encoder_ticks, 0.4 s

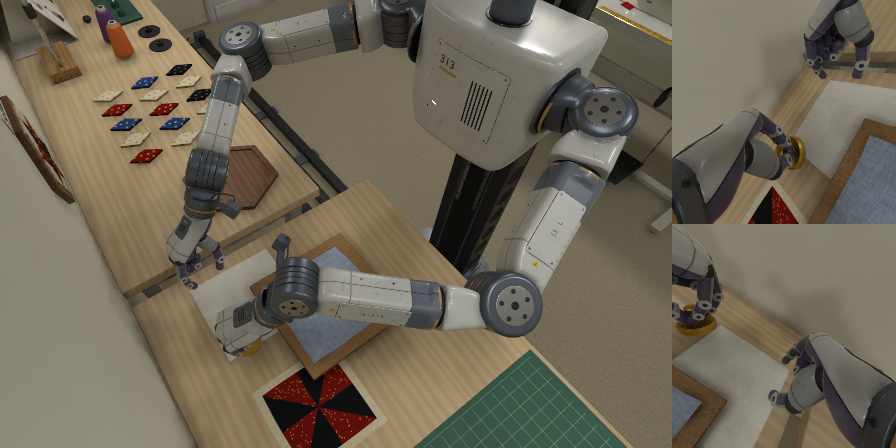R joints 75 40 -85 84 -119 51 -124, 672 -153 57, -4 24 -97, 100 2 -4, 30, tips 15 16 124, 15 78 125, 6 44 75, -10 40 66, -21 39 60. L joints 65 15 -60 70 52 -64 11, 688 16 68, 0 0 -100, -82 57 0, 1, tips 16 -38 123, 22 -45 122, 8 -62 127, -11 -43 56, -22 -42 51. Torso joints 669. Base. Camera 776 359 859, -39 -44 -81, -75 67 0
2907,2500,1076,3006,690,2629,636,30,15,16,124,15,78,125,6,44,75,-10,40,66,-21,39,60,2782,2224,1361,2842,2638,1318,2178,1,16,-38,123,22,-45,122,8,-62,127,-11,-43,56,-22,-42,51,669,0,0,2048

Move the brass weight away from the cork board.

2907,2500,1076,3008,688,2630,637,30,15,15,124,15,78,125,6,44,75,-10,40,66,-20,39,59,2779,2241,1362,2864,2633,1313,2183,0,17,-58,114,22,-45,122,5,-43,118,-10,-43,56,-22,-41,51,669,0,0,2048
